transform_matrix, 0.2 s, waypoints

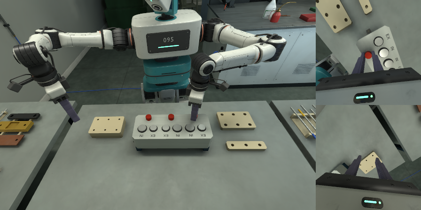R 420 -432 227, 0 0 -100, -82 -57 0, 55. L 424 76 139, 0 0 -100, 90 -44 0, 25. Base. Camera 858 -93 664, -71 1 -71, 9 99 -7
right matrix: 0.574 -0.819 0.000 0.420 -0.819 -0.574 0.000 -0.432 0.000 0.000 -1.000 0.227; gripper: 0.055
left matrix: 0.441 0.898 -0.003 0.424 0.898 -0.441 -0.004 0.076 -0.005 -0.001 -1.000 0.139; gripper: 0.025
base: 0.000 0.000 0.000

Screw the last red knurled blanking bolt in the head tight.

right matrix: 0.574 -0.819 0.000 0.420 -0.819 -0.574 -0.001 -0.432 0.001 0.000 -1.000 0.228
left matrix: 0.803 0.596 0.000 0.424 0.596 -0.803 0.001 0.077 0.000 -0.001 -1.000 0.139; gripper: 0.000
